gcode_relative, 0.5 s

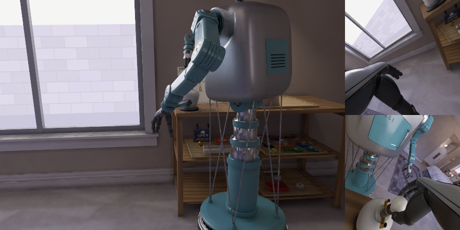R 495 -71 992, 0 0 -100, -58 82 0, 38, tips 15 20 124, 24 73 125, 7 73 125. L 191 375 739, 0 0 -100, -100 0 0, 96, tips 15 12 123, 21 -106 124, 4 -106 125. Base. Camera -783 1109 1097, 76 -62 -22, -63 -77 -2

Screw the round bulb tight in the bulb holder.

T1 G91 G1 X1.4 Y1.2 Z-0.5 A-0.2 B-0.3 C-47.0 S22.0
T1 M100 (index) -0.1 -1.0 0.4
T1 M100 (middle) -0.9 -1.2 0.6
